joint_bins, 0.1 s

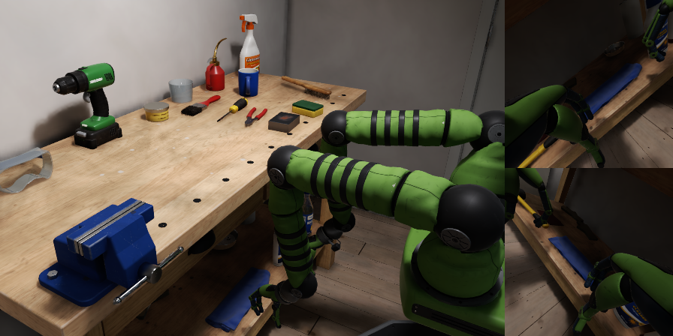R joints -13 94 -33 102 -21 -57 12, 542 -180 363, 8 3 -100, 90 42 8, 61, tips 15 3 145, 23 79 144, 6 78 144. L joints -9 92 -12 102 7 -53 -10, 537 78 363, 8 -1 -100, -98 19 -8, 60, tips 15 -3 145, 23 -79 144, 6 -78 144. Torso joints 346. Camera 49 1023 1414, 45 -77 -45, -86 -51 1

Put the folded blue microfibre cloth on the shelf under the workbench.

128 128 128 128 128 128 128 130 128 128 128 128 128 128 128 128 128 128 128 128 128 128 128 128 130 128 128 128 128 128 128 128 128 128 128
